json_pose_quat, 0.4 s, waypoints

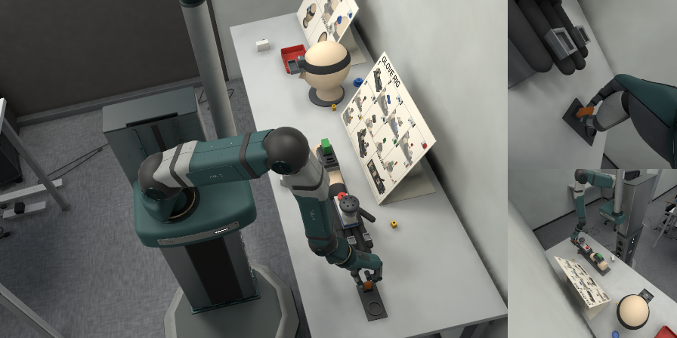R 263 464 44, 31 0 -95, 1 100 0, 7, tips 16 30 124, 16 60 126, 6 44 68. Base. Camera 855 196 1383, -63 2 -78, 19 97 -13
{"arm": {"position": [0.263, 0.464, 0.044], "rotation": [0.158, 0.007, 0.987, -0.001], "gripper": 0.007, "thumb": [0.016, 0.030, 0.124], "index": [0.016, 0.060, 0.126], "middle": [0.006, 0.044, 0.068]}, "base": [0.000, 0.000, 0.000]}

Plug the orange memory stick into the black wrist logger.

{"arm": {"position": [0.262, 0.470, 0.072], "gripper": 0.000, "thumb": [0.016, 0.043, 0.121], "index": [0.018, 0.046, 0.121], "middle": [0.006, 0.044, 0.063]}}
